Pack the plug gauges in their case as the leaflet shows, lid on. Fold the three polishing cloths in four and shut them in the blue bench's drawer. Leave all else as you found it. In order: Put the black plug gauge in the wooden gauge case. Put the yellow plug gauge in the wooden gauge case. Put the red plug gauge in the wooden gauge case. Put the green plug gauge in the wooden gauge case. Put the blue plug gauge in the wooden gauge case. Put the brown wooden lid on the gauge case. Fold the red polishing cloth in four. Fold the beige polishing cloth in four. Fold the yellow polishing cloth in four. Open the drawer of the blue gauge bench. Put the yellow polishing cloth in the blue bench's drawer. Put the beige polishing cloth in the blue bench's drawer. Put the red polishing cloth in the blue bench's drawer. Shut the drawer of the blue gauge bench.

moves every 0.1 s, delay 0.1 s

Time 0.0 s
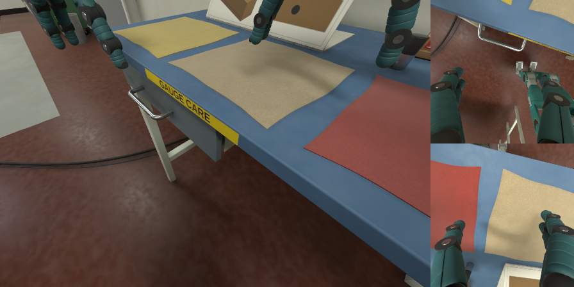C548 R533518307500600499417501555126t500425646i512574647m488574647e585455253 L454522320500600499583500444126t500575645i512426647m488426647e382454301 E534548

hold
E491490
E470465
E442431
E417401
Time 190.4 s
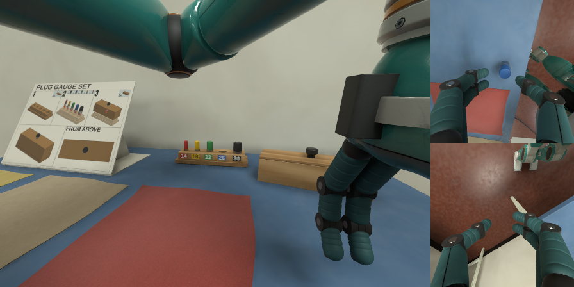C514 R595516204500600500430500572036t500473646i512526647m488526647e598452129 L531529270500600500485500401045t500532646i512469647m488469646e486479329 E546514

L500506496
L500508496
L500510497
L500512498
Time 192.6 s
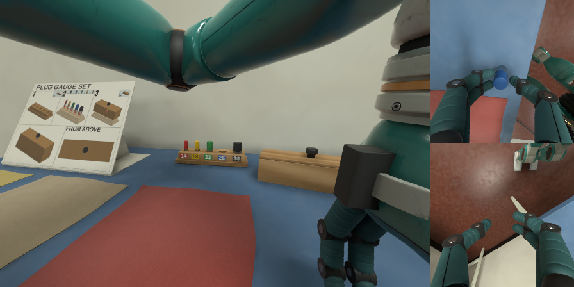C514 R595516204500600500430500572036t500473646i512526647m488526647e598452129 L531538268500600500485500401023t500519645i512480646m488479646e487484328 E546514

Lt500495500i500504500m500504500
Lt500495500i500504500m500504500
Lt500501500i500505500m500504500
Lt500496498i500502499m500502499
Lt500490496i500506498m500506498
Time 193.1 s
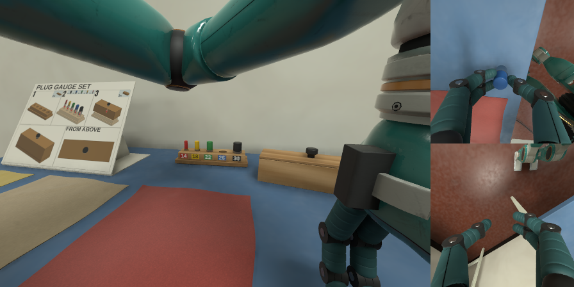C514 R595516204500600500430500572036t500473646i512526647m488526647e598452129 L531538268500600500485500401017t500517646i512483647m488483647e487484328 E546514

Lt500483493i500510496m500510496
Li500511496m500511496
Lt500484493i500512495m500512495
hold
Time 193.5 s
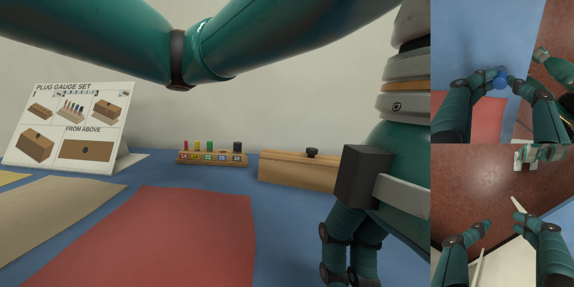C514 R595516204500600500430500572036t500473646i512526647m488526647e598452129 L531538268500600500485500401014t500515645i512483646m488483646e487484328 E546514

Lm500512496
Li500512496
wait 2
L500493501
L501485502
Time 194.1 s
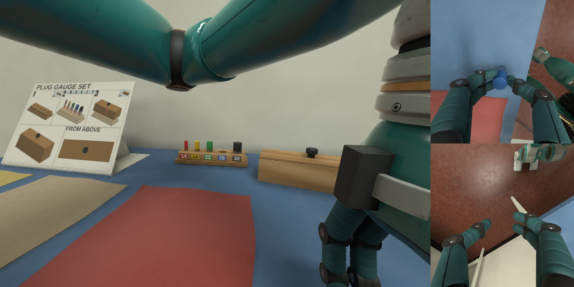C514 R595516204500600500430500572036t500473646i512526647m488526647e598452129 L531538268500600500485500401014t500515645i512484646m488483646e487484328 E546514

L500481504499501500500
L499480508
L497481517500500500500
L494483525
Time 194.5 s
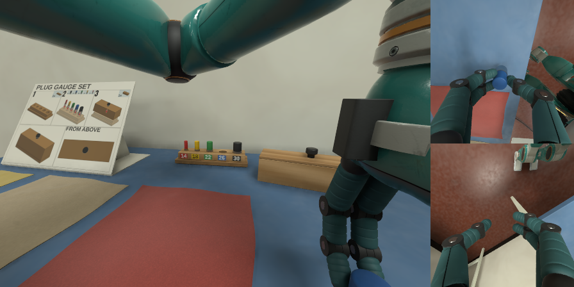C514 R595516204500600500430500572036t500473646i512526647m488526647e598452129 L531530271500600499484499401014t500515645i512484646m488483646e484478331 E546514

L491485532
L490487538
L490490541500500501500
L490492542
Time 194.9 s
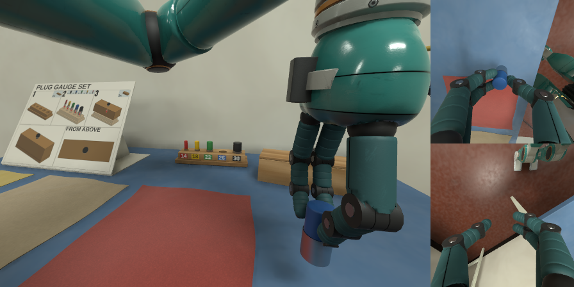C514 R595516204500600500430500572036t500473646i512526647m488526647e598452129 L527524286501600500484500401014t500515645i512484646m488483646e469474336 E546514

L490494540
L490497538500500501500
L491498537
L492499536
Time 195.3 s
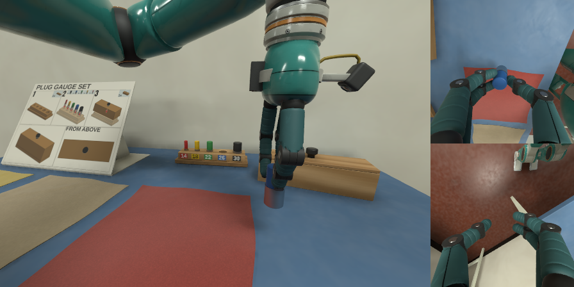C514 R595516204500600500430500572036t500473646i512526647m488526647e598452129 L523522303500600499484499401014t500515645i512484646m488483646e456472338 E546514

L492499536500500500500
L491499537
L491499537
L491499537
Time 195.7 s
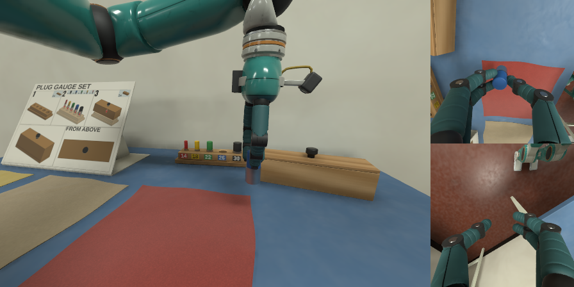C514 R595516204500600500430500572036t500473646i512526647m488526647e598452129 L519521319500600499484499401014t500515645i512484646m488483646e446470338 E546514

L491499537500500501500
L492499537
L492499537
L491499537
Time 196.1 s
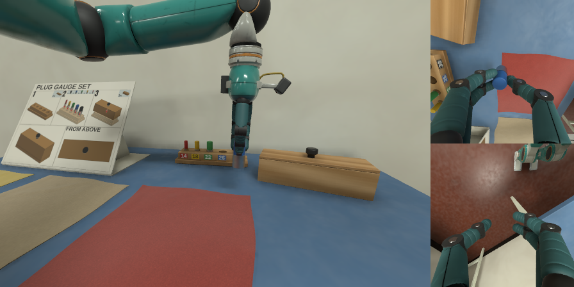C514 R595516204500600500430500572036t500473646i512526647m488526647e598452129 L516521336500600499484499401014t500515645i512484646m488483646e441470338 E546514

L492499537
L493500537t500486494
L493500536500500500500e499497500
L493499536e502497500
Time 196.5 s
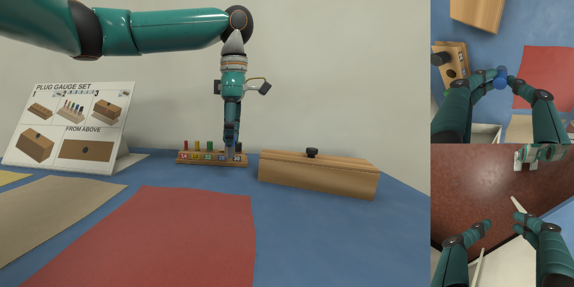C514 R595516204500600500430500572036t500473646i512526647m488526647e598452129 L513521352500600499484499401014t500515645i512484646m488483646e439469337 E546514

L494498536e504499500
L494499535
L495501535
L496500534
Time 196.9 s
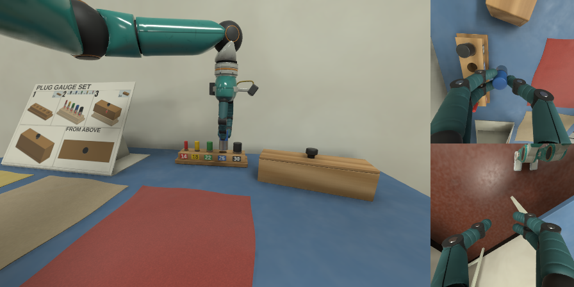C514 R595516204500600500430500572036t500473646i512526647m488526647e598452129 L510521368501600499484499401014t500515645i512484646m488483646e442470338 E546514

L500503531
L503508527
L504509522
L504507515
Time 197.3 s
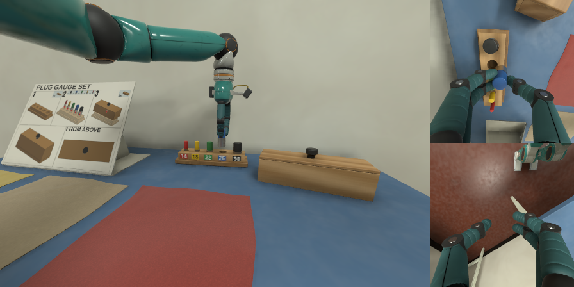C514 R595516204500600500430500572036t500473646i512526647m488526647e598452129 L510524381501600499484499401014t500515645i512484646m488483646e450472338 E546514

L502503508
hold
L500499500
hold
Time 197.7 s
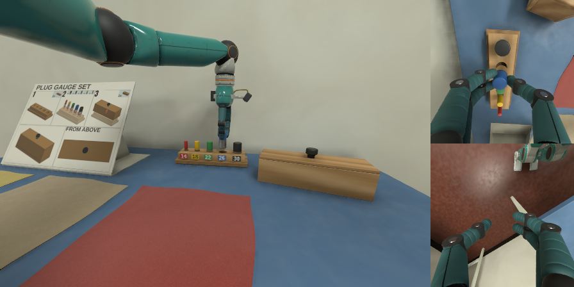C514 R595516204500600500430500572036t500473646i512526647m488526647e598452129 L511525384501600500484500401014t500515645i512484646m488483646e452472338 E546514

hold
L500501500
L500502500
L501504499501500500500
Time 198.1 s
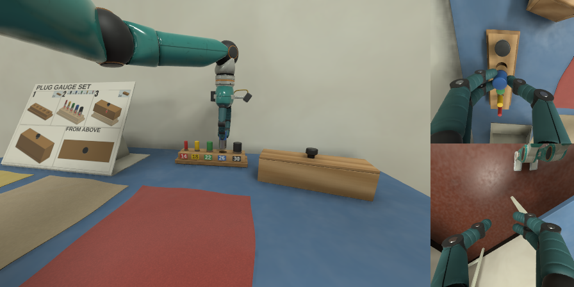C514 R595516204500600500430500572036t500473646i512526647m488526647e598452129 L511526384501600500484500401014t500515645i512484646m488483646e452473338 E546514

L501504499
L500504500501500500500
L500505500501500500500
L500504500501500500500
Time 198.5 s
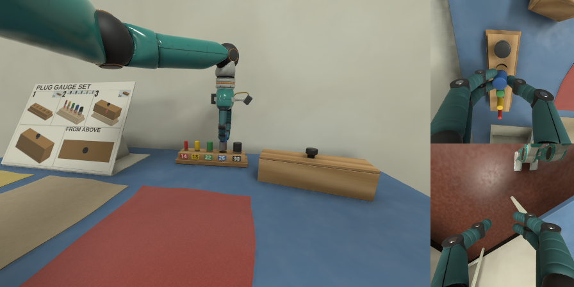C514 R595516204500600500430500572036t500473646i512526647m488526647e598452129 L511528384501600501484502401014t500515645i512484646m488483646e451473338 E546514

L500503500
L500503500
L500503500
L500503500
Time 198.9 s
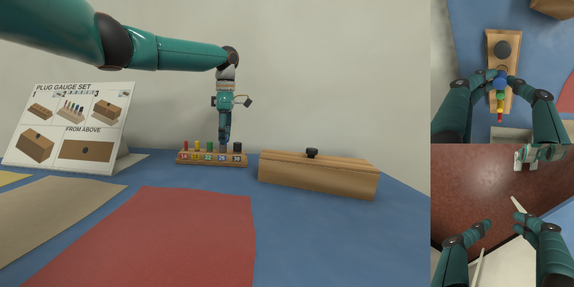C514 R595516204500600500430500572036t500473646i512526647m488526647e598452129 L511530384501600502484502401014t500515645i512484646m488483646e451474338 E546514

L500504500
L500504500
L500504500
L500504500
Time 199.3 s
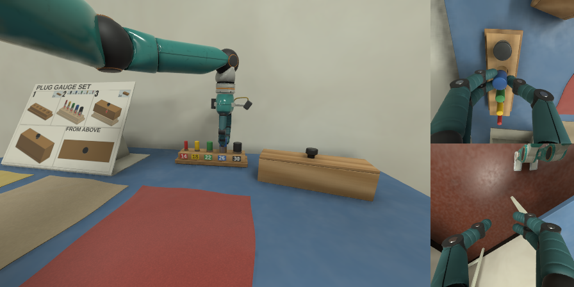C514 R595516204500600500430500572036t500473646i512526647m488526647e598452129 L511532384501600502484502401014t500515645i512484646m488483646e451475338 E546514

L500504500
L500504500
L500504499
L500503499
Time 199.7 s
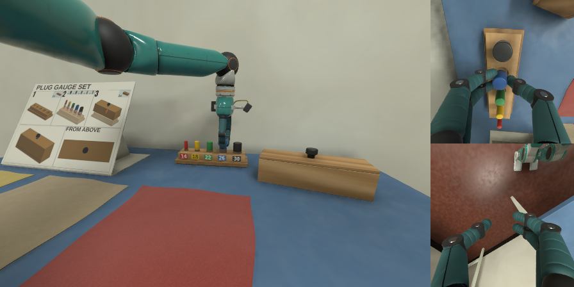C514 R595516204500600500430500572036t500473646i512526647m488526647e598452129 L511534384501600502484502401014t500515645i512484646m488483646e451476338 E546514

L500502500
L500502500i500513495m500513495
L500502500
L501502500
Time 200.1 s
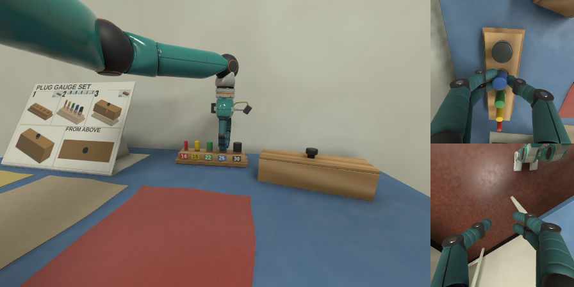C514 R595516204500600500430500572036t500473646i512526647m488526647e598452129 L511535384501600502484502401014t500515645i512484646m488483646e451476338 E546514

L500503500
L500503500
L500500500
hold
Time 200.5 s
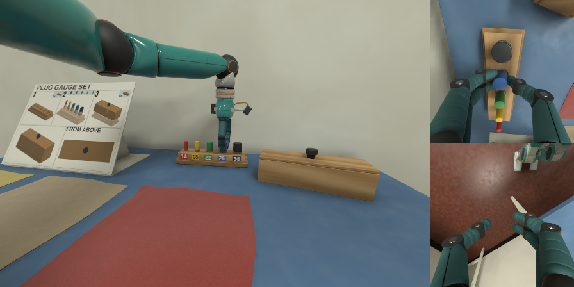C514 R595516204500600500430500572036t500473646i512526647m488526647e598452129 L511535384501600502484502401014t500515645i512484646m488484646e451477338 E546514

hold
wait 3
Lt500489496i500510497m500510497
Lt500496499i500504499m500504499
Lt500501500i500499500m500499500
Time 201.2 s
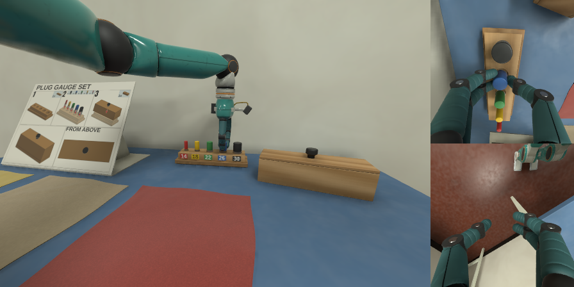C514 R595516204500600500430500572036t500473646i512526647m488526647e598452129 L511535384501600502484502401014t500515645i512484646m488483646e451477338 E546514

Lt500502500i500498500m500498500
Lt500503500i500497500m500497500
Lt500504500i500496500m500496500
Lt500513500i500489500m500488500
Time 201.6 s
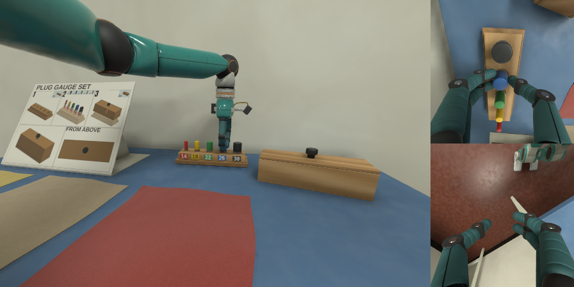C514 R595516204500600500430500572036t500473646i512526647m488526647e598452129 L511535384501600502484502401021t500519646i512481646m488480646e451477338 E546514

Lt500515500i500487500m500487500
Lm500490500
hold
hold
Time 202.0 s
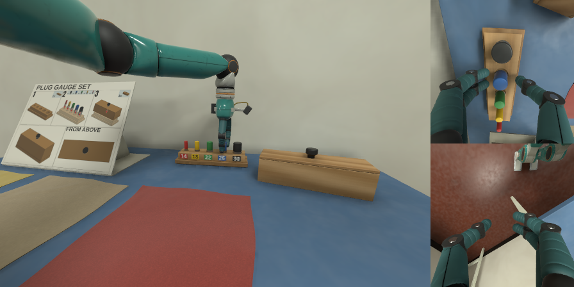C514 R595516204500600500430500572036t500473646i512526647m488526647e598452129 L511535384501600502484502401048t500533646i512469646m488468647e451477338 E546514

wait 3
L500499500
L500491500
L500482500
L500477500499499500500
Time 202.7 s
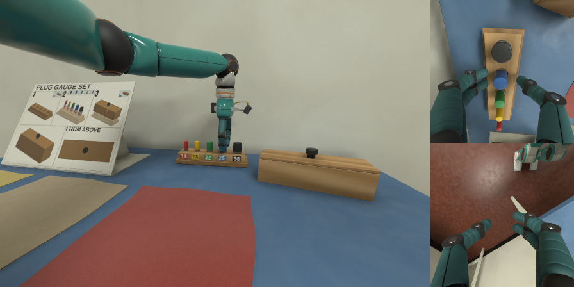C514 R595516204500600500430500572036t500473646i512526647m488526647e598452129 L511532384501600502484502401049t500534646i512468646m488468646e451475338 E546514

L500477500
L500477501499500501500
L500478501
L500486500
